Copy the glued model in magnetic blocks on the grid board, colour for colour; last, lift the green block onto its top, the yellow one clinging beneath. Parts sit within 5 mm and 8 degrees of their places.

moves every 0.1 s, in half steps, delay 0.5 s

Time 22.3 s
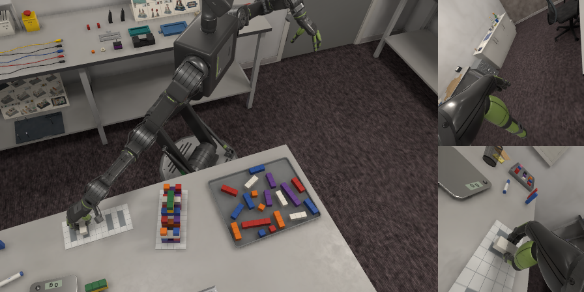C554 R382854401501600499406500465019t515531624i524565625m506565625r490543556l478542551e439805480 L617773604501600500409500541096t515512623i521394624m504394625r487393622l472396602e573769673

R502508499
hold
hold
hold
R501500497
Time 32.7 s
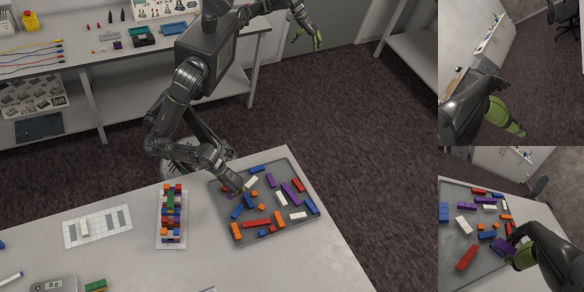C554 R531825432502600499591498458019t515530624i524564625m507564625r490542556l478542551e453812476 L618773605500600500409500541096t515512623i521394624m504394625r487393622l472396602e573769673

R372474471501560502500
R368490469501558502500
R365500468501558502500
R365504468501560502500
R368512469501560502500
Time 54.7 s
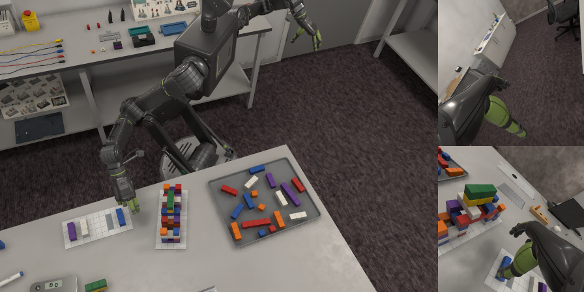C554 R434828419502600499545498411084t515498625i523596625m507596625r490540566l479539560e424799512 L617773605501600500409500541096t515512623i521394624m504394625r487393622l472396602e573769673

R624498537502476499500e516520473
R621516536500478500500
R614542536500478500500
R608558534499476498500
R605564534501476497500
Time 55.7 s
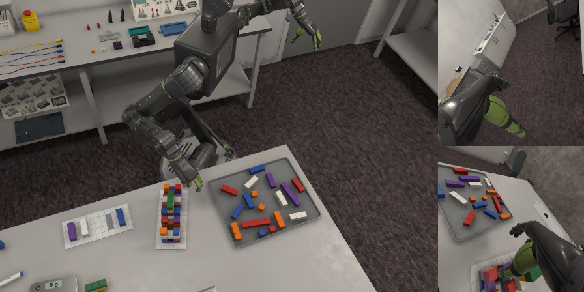C554 R492821438501600499579499438084t515498625i523596625m507596625r490540566l479539560e427802505 L617773605501600500409500541096t515512623i521394624m504394625r487393622l472396602e573769673

R591564529499488498500e562540502
R570554522500494500500
R544544515
R520528506
R506510501499500498500
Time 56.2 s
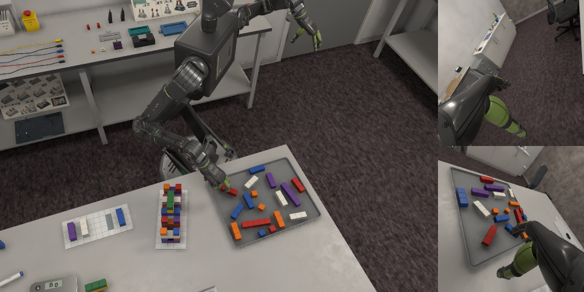C554 R520840447500600499590499456084t515498625i523596625m507596625r490540566l479539560e438811500 L618773605501600500409500541096t515512623i521394624m504394625r487393622l472396602e573769673

hold
hold
hold
R499500498
hold
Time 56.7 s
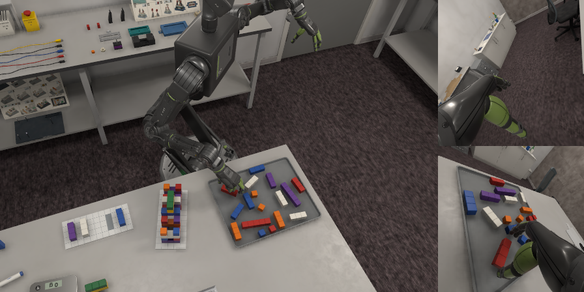C554 R533851451500600499592500460084t515498625i523596625m507596625r490540566l479539560e449818501 L618773605500600500409500541096t515512623i521394624m504394625r487393622l472396602e573769673

R496500498
hold
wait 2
R499518498502498499500
R499538498
R499540498
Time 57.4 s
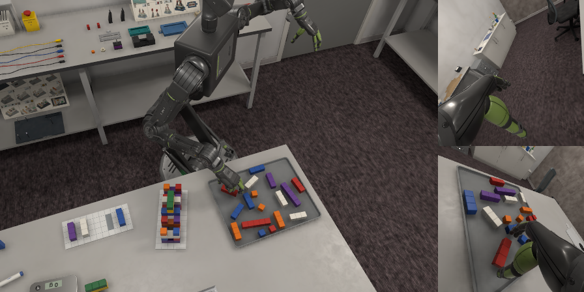C554 R533852451500600499592499460084t515498625i523596625m507596625r490540566l479539560e449818501 L618773605500600500409500541096t515512623i521394624m504394625r487393622l472396602e573769673

R499530498
R499516498
hold
hold
hold
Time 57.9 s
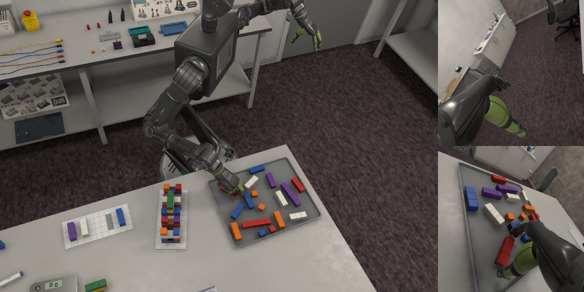C554 R533857451501600500592499461084t515498625i523596625m507596625r490540566l479539560e449818501 L618773605500600500409500541096t515512623i521394624m504394625r487393622l472396602e573769673

hold
hold
R500498500
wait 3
Rt500504500i500495500m500495500
hold
Rt500504500i500495500m500495500
Rt500504500i500495500m500495500
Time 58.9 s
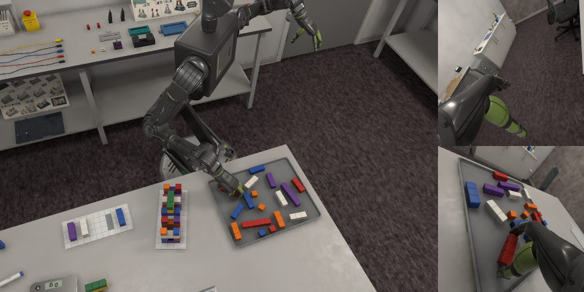C554 R533860451501600499592499461084t515498625i523596625m507596625r490540566l479539560e449818503 L618773605500600500409500541096t515512623i521394624m504394625r487393622l472396602e573769673

Rt500504500i500495500m500495500
Rt500499500i501500500m499500500
Rt500512501i500495501m500495500r500500499l500500499
Rt501526499i499489500m500490499r500500497l501500497
Rt502534496i499484499m500484497
Ri499484499r500500497l501501497
R500492500t502532496i499483499m499483497r500500497
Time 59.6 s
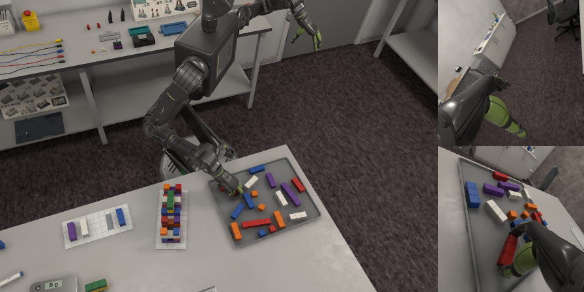C554 R533860451501600499592499461073t515502624i523589625m507590625r490540566l479539560e449818503 L618773605500600500409500541096t515512623i521394624m504394625r487393622l472396602e573769673

R500480500m499484498r500500497l500500498
R499468498r500500497l500500498
R499458498
R491448496r500501497l500501498
R475440490500502500500
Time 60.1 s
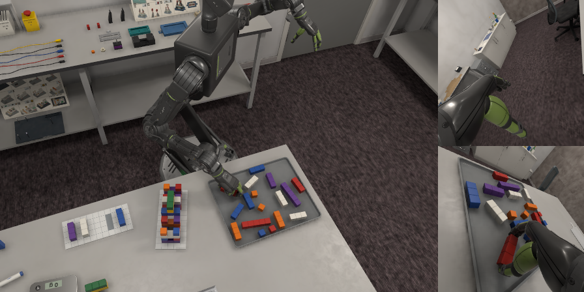C554 R533860451501600499592499461069t515505625i524589625m507589625r490540563l479539557e449818503 L618773605500600500409500541096t515512623i521394624m504394625r487393622l472396602e573769673

R449432482500506500500e469480491
R420428474501510502500m500484498r500501499l500501498e453472501
R404428470501514502500
R399428466500518500500
R399428466500522500500t501533496r499501499
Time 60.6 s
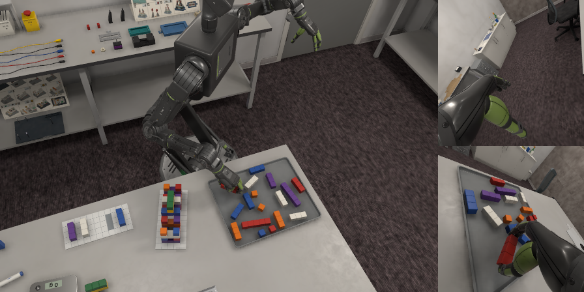C554 R533852451501600499592499461069t515504625i524588625m506589625r490540559l479540554e448817500 L618773605500600500409500541096t515512623i521394624m504394625r487393622l472396602e573769673

R399426466501522502500
R399426466501522502500
R401430465501522502500
R395442464500522500500e474474511
R387460462500522500500e481480519
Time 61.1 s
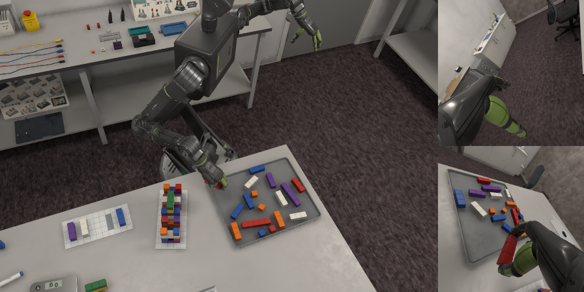C554 R511832444501600499587499451069t515504625i524588625m507589625r490542557l478542551e435809500 L618773605500600500409500542096t515512623i521394624m504394625r487393622l472396602e573769673

R382478460501522502500
R382492460501522502500
R382504460501522502500
R383514459500522500500
R390532462500520500500
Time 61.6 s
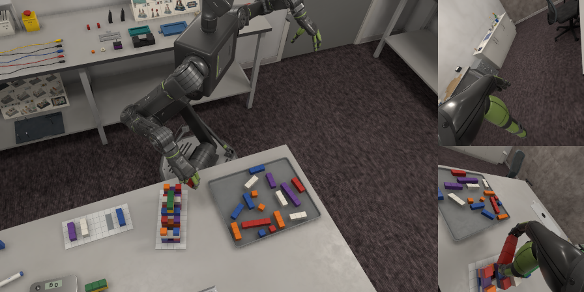C554 R487814436501600499577499436069t515505625i524588625m507589625r490542556l478542551e425800503 L618773605500600500409500542096t515512623i521394624m504394625r487393622l472396602e573769673

R399558466499520503500
R405576467499522503500
R407582468499522503500
R408582470498522501500
R408582470498520501500
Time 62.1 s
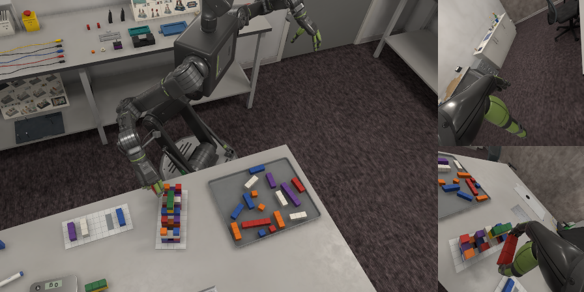C554 R452811425501600499561499420069t515505625i524588625m507589625r490542556l478542551e421796508 L617773605501600500409500541096t515512623i521394624m504394625r487393622l472396602e573769673

R413580469499516503500
R419578472499512503500
R440570478
R466556486499502503500
R486536492
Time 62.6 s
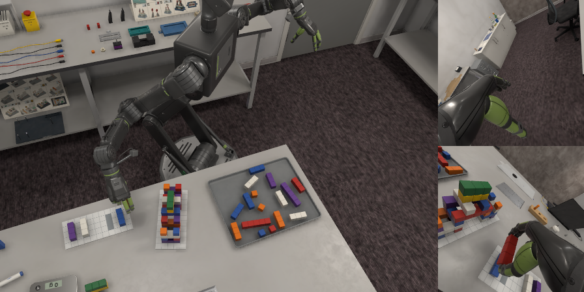C554 R425830416501600499544499410069t515505625i524588625m507589625r490542556l478542551e423798509 L617773605501600500409500542096t515512623i521394624m504394625r487393622l472396602e573769673

hold
R502502499t503533496i498483499r500501500
hold
hold
hold
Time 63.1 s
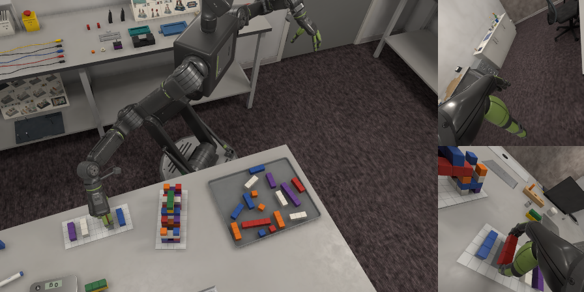C554 R406850410501600499535499406069t515505625i524588625m507589625r490542556l478542551e425799500 L617773604501600500409500542096t515512623i521394624m504394625r487393622l472396602e573769673

hold
R504496500
hold
hold
hold
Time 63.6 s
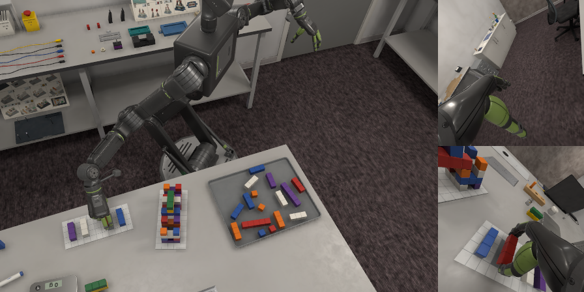C554 R405852410500600499535499406069t516504625i523588625m506588625r490543556l478542551e426800499 L617773605501600500409500541096t515512623i521394624m504394625r487393622l472396602e573769673

R502514499501500497500
R502530499501500494500
R503532498501500494500t501533496
R503524498
R503514501
R501508502
hold
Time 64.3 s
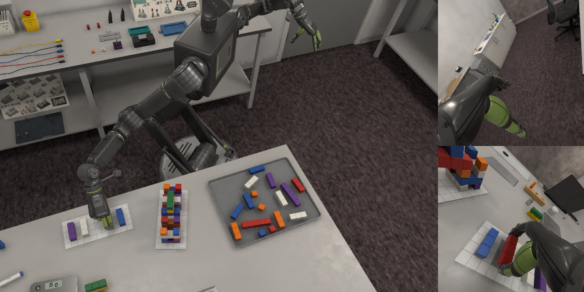C554 R405853410501600499535499406069t516504625i523588625m506588625r490543556l478542551e426800499 L617773605501600500409500541096t515512623i521394624m504394625r487393622l472396602e573769673

hold
hold
Rt500525498i499487500m500488499
Rt500508500i500496500m500496500
Rt500499500i500501500m500501500
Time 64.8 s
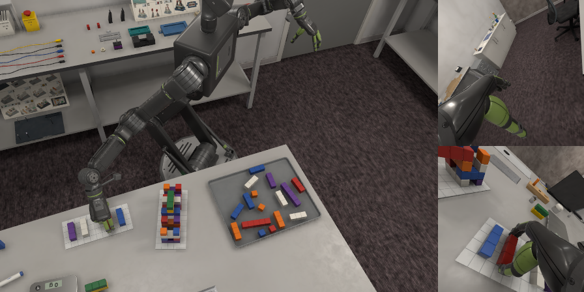C554 R406859410503600500535499406069t516504625i523588625m506589625r490543556l478542551e428801497 L617773604501600500409500541096t515512623i521394624m504394625r487393622l472396602e573769673

Rt500497500i500503500m500503500
Rt500496500i500505500m500505500
Rt500495500i500506500m500506500r500498503l500499504
Rt500497500i500504500m500504500r500497504l500499503
Rr500500505l501498506
R502496499r500500503l501499503
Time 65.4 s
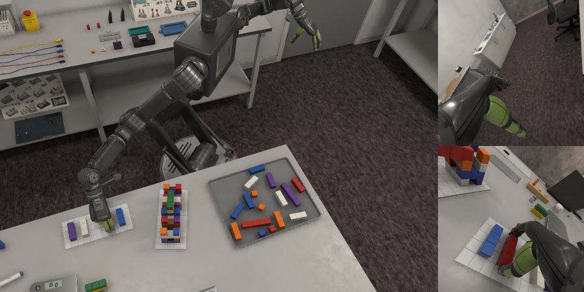C554 R406859410503600500535499406073t515502625i523590625m506590625r490543556l478542551e428801497 L617773605501600500409500542096t515512623i521394624m504394625r487393622l472396602e573769673

R502486499r500500502l500500503
R502474499r500500502l500500502
R500464500r500500502
R500460500r500500502
R501472502r500500502l501500501
